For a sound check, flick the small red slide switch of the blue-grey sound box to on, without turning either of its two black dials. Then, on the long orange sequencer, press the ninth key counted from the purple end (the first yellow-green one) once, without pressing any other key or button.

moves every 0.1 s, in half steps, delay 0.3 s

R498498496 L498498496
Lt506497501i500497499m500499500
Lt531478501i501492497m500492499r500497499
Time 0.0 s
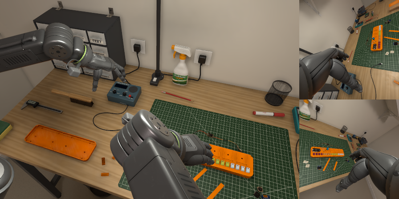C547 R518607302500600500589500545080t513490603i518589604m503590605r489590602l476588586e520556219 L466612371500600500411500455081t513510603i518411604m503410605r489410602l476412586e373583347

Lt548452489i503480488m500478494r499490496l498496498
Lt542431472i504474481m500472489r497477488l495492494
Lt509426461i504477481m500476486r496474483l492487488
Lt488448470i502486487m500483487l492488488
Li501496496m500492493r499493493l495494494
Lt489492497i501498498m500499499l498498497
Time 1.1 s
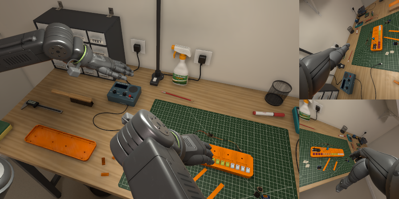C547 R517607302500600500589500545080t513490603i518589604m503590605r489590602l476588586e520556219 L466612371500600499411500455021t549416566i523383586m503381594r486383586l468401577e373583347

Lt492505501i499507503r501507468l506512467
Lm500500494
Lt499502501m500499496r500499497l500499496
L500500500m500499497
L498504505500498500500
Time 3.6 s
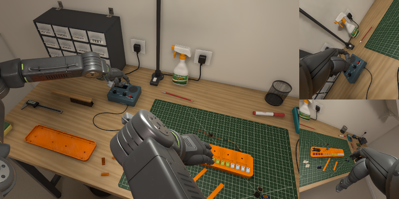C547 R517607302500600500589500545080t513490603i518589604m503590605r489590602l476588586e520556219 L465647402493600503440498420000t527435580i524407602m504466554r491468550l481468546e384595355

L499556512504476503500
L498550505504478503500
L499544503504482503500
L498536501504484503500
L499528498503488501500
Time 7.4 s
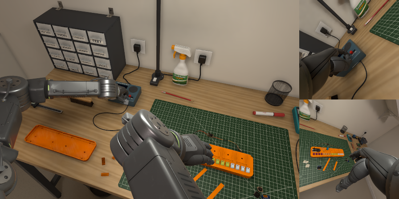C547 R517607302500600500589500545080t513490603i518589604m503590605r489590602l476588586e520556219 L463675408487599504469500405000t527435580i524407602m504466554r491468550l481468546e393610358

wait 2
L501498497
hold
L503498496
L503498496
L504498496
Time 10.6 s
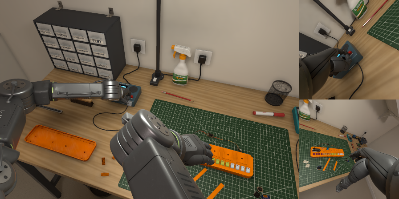C547 R517607302500600500589500545080t513490603i518589604m503590605r489590602l476588586e520556219 L466676408487599504469500405000t527435580i524408602m504466554r491468550l481468546e395613358

hold
L497494499
L496488500
L496478500
L497466499
L500460496
L503460492500502500500
L509462487498504501500
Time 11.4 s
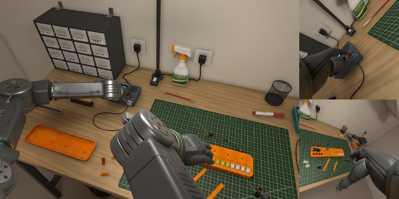C547 R518607302500600500589500545080t513490603i518589604m503590605r489590602l476588586e520556219 L466675408487599504469500405000t527435580i524408602m504466554r491468550l481468546e395613358

L515466481498508501500i499500500
L525466474498510501500
L533468468497512499500
L539468458497514499500
L547470450496518500500
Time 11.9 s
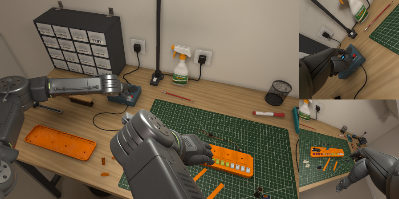C547 R517607302500600500589500545080t513490603i518589604m503590605r489590602l476588586e520556219 L467668407487599504467500406000t527435580i525408602m504466554r491468550l481468546e394610358

L555472444496522500500
L561476438496524500500
L569478432496526500500
L574480428494526501500e549526505
L578484423493530499500e556520506
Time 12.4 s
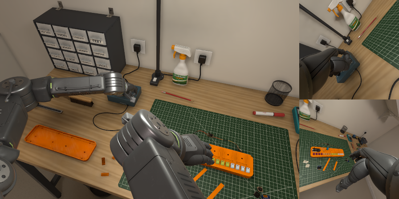C547 R517607302500600500589500545080t513490603i518589604m503590605r489590602l476588586e520556219 L474663400488599503459498409000t527435580i524408602m504466554r491468550l481468546e397612359

L582488422493530499500e559510506
L585492420493532499500e562500507
L589492418493532499500e571494507
L591496417493534499500e574488506
L592500416493534499500e580488503
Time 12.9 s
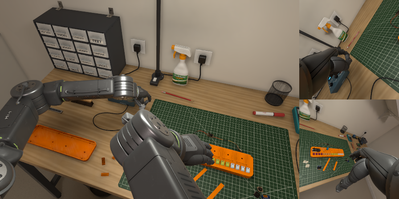C547 R518607302500600500589500545080t513490603i518589604m503590605r489590602l476588586e520556219 L490659386488599502442494419000t527435580i524408602m504466554r491468550l481468546e405616360

L590502415493534499500e582488499
L588502416493534499500e581494496
L586502417493532499500e581500491
L583502421493530499500
L581506424496530500500
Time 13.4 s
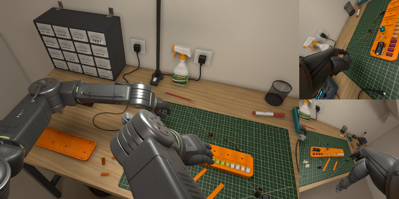C547 R518607302500600500589500545080t513490603i518589604m503590605r489590602l476588586e520556219 L506659372488599500427491432000t527435580i524408602m504466554r491468550l481468546e419615361

L578508428496528500500
L574512432496526500500
L568512435495524498500
L559516439495522498500
L552520443495520498500
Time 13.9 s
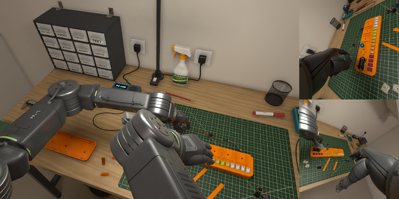C547 R518607302500600500589500545080t513490603i518589604m503590605r489590602l476588586e520556219 L522660357487599498415488449000t527435580i524408602m504466554r491468550l481468546e434616359

L547522450497518499500
L541524457497516499500
L536522464497514499500
L531520469497512499500
L525520474497510499500
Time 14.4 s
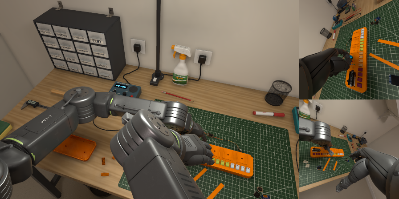C547 R517607302500600500589500545080t513490603i518589604m503590605r489590602l476588586e520556219 L536664345487599496407486465000t527435580i524408602m504466554r491468550l481468546e446619354

L520520477499508498500
L515520481499508498500
L511520486
L507518487500504500500
L506518490
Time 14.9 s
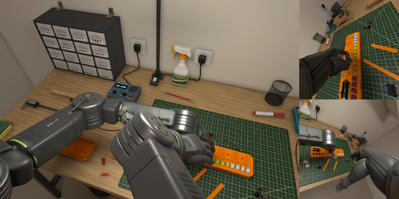C547 R518607302500600500589500545080t513490603i518589604m503590605r489590602l476588586e520556219 L542668339486599496405486473000t527435580i524408602m504466554r491468550l481468546e452622350

L505516493
L502514495
hold
hold
hold
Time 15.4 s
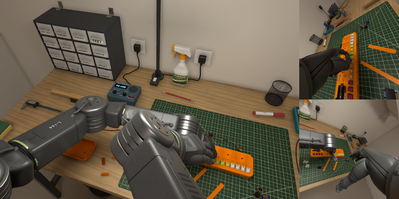C547 R517607302500600500589500545080t513490603i518589604m503590605r489590602l476588586e520556219 L544672337486599496404486475000t527435580i524408602m504466554r491468550l481468546e453623349

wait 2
L499502498
L500506500
L502510499
L502512499
L500512500
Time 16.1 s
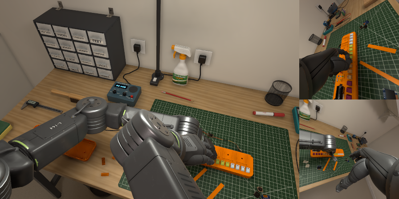C547 R518607302500600500589500545080t513490603i518589604m503590605r489590602l476588586e520556219 L544674337486599496404486475000t527435580i524408602m504466554r491468550l481468546e453624348

L500512500
L498510501
L497508499
L499506498
L499504498
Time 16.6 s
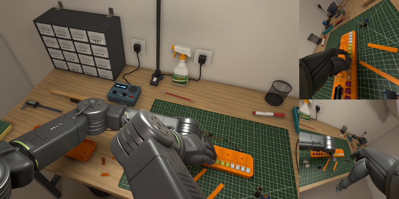C547 R518607302500600500589500545080t513490603i518589604m503590605r489590602l476588586e520556219 L544676337486599496404486475000t527435580i524408602m504466554r491468550l481468546e454625348

hold
L499502498e502496499
Le504492500
L499502498
hold
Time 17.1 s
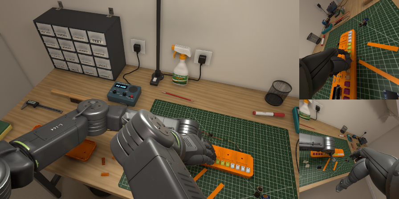C547 R518607302500600500589500545080t513490603i518589604m503590605r489590602l476588586e520556219 L544678338486599496404486475000t527435580i524408602m504466554r491468550l481468546e454626348

hold
L498502496
L498504496
Li501500500
L498504496
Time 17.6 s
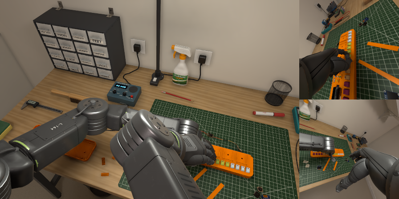C547 R517607302500600500589500545080t513490603i518589604m503590605r489590602l476588586e520556219 L544678338487599496404486475000t527435580i524408602m504466554r491468550l481468546e454625348

hold
L499504498
R501500497 L499504498
L499506498
L499498498
R499498498 Li501501500
hold
R498498496
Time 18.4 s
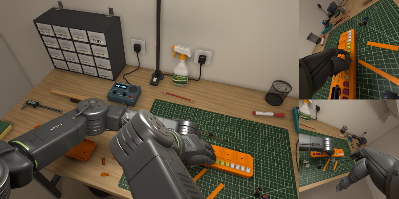C547 R517607302500600500589500545080t513490603i518589604m503590605r489590602l476588586e520556219 L544679338487599496404487475000t527435580i524407602m504466554r491468550l481468546e454625348

Li500501500
hold
L498496496
L498492496i500502501
L498484496
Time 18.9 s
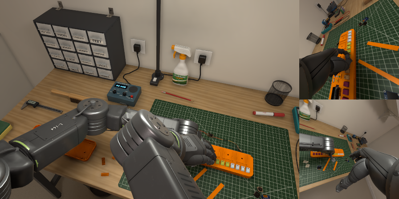C547 R517607302500600500589500545080t513490603i518589604m503590605r489590602l476588586e520556219 L544679338487599496404486475000t527435580i525408601m504466554r491468550l481468546e454625348

L498474496
L499466498i500499500
L499456498
L500456500
L500466500
hold
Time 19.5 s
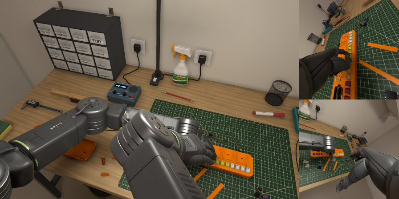C547 R517607302500600500589500545080t513490603i518589604m503590605r489590602l476588586e520556219 L544676337487599496404486475000t527435580i525409602m504466554r491468550l481468546e454624348

hold
hold
hold
L498494496
L496490497
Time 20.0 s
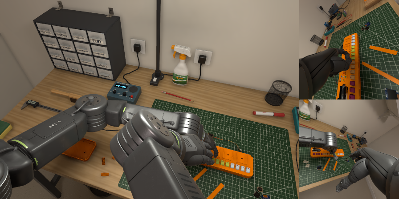C547 R517607302500600500589500545080t513490603i518589604m503590605r489590602l476588586e520556219 L544670338487599496404486475000t527435580i525408602m504466554r491468550l481468546e454622349

L495480503
L491472509
L485462514
L477456516
L468450520
L458446523
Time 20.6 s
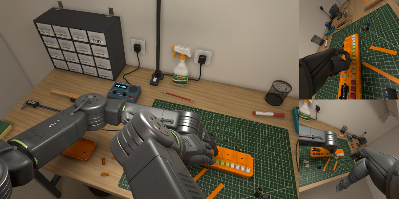C547 R517607302500600500589500545080t513490603i518589604m503590605r489590602l476588586e520556219 L544668338486599496404486475000t527435580i525408602m504466554r491468550l481468546e453621350

L447444528
L438442533e448468530
L429442537e436456534
L421444539e429452533
L417448539
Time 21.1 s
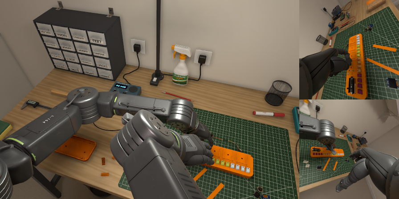C547 R517607302500600500589500545080t513490603i518589604m503590605r489590602l476588586e520556219 L539660342487599496404486475000t527435580i525408602m504466554r491468550l481468546e447617354

L417454539
L422460536
L429466533
L444474526
L458484519
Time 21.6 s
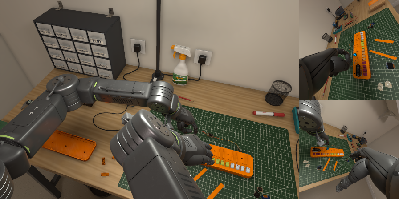C547 R517607302500600500589500545080t513490603i518589604m503590605r489590602l476588586e520556219 L523649350487599496404487475000t527435580i525408602m504466554r491468550l481468546e433610360

L474490511
hold
hold
hold
L499498498
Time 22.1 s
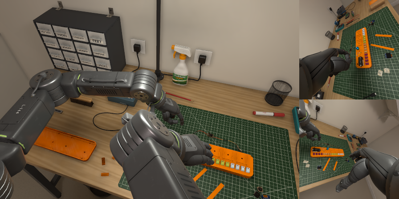C547 R517607302500600500589500545080t513490603i518589604m503590605r489590602l476588586e520556219 L513644356487599496404486475000t527435580i525408602m504466554r491468550l481468546e422607362

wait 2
Lt500505506i499500500m500501503r500501500
Lt498523520i496501501m500500519r500503511l501503504
Lt492547526i495502502m499478544r499493537l501502523
Lt487565517i495503502m499450546r498461551l498482542
Lt488549506m499452529r498446539l494449536
